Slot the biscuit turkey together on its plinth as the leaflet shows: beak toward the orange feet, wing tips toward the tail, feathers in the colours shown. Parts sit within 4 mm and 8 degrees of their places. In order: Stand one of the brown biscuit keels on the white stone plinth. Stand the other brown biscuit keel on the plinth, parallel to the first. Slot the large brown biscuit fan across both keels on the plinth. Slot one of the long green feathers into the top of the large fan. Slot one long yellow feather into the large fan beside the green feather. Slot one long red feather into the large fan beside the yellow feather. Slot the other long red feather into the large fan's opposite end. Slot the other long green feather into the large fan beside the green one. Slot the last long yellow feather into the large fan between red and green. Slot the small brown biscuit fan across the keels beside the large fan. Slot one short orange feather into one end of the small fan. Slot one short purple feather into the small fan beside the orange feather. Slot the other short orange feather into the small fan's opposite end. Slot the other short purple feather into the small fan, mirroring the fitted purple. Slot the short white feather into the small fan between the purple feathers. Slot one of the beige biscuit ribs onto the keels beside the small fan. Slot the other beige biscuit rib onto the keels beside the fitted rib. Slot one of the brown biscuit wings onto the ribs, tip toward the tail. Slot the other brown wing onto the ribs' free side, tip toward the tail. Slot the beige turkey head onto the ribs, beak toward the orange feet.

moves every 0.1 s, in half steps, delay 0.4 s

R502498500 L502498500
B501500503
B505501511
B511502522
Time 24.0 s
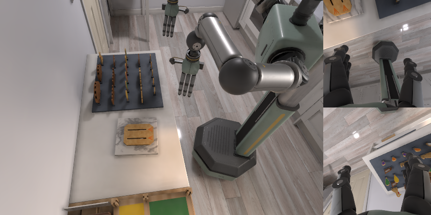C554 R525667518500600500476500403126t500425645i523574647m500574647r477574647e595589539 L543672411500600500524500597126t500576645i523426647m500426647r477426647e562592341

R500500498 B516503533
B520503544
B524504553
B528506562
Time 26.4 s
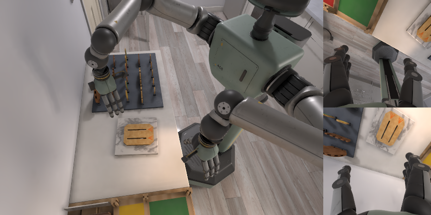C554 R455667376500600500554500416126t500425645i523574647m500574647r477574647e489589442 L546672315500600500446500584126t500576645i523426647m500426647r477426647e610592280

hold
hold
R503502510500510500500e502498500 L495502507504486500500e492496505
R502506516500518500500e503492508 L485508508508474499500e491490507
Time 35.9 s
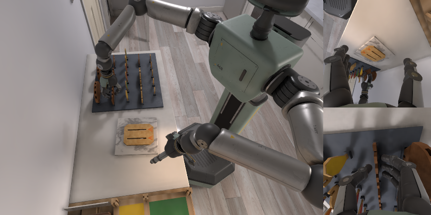C554 R441721430500600499401500487021t500480644i523518646m500518646r477518646e483617483 L517692332469591529431500428126t500576645i523426647m500426647r477426647e604612276

Rt500504500i500496500m500496500r500496500
Ri500496500m500496500r500496500
Rt500504500i500496500m500496500r500496500
Ri500496500m500496500r500496500
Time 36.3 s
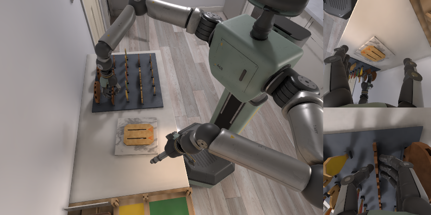C554 R441721430500600499401500487012t500484644i523513646m500513646r477513646e483617483 L517692332469591529431500428126t500576645i523426647m500426647r477426647e604612276

Rt500499500i500496500m500496500r500496500
Rt500501500i500500499m500500499r500501500
R502498500t500506498i500498499m500498499r500498499
Rt500513495i500496498m500496498r500496498
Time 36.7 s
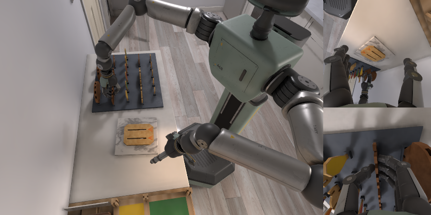C554 R441721430500600499401500487004t500487645i523509646m500509646r477509646e483617483 L517692332469591529431500428126t500576645i523426647m500426647r477426647e604612276

Rt500515493i500494497m500494497r500493497
Rt500513494i500493497m500493497
R502490500i500492497m500492497r500492497
R504478502
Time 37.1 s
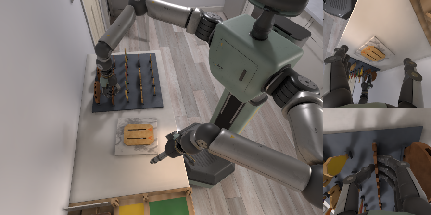C554 R441721430500600499401500487003t500488645i523508646m500508646r477508646e483617483 L517692332469591529431500428126t500576645i523426647m500426647r477426647e604612276

R508466497500498500500
R513456489500492500500t500513494m500493497
R517460476502484500500
R520474462502476500500
